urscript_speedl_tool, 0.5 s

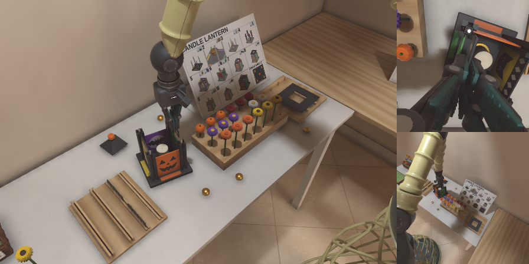R -83 679 688, 0 100 -1, -90 -1 -44, 2. Base. Camera 878, 0 73 69, 100 0 0

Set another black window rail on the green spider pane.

speedl(in_tool([-0.014, -0.014, 0.040, 0.00, 0.00, 0.03]), a=5)
rq_move(255)
set_base([0.000, 0.000, 0.000])
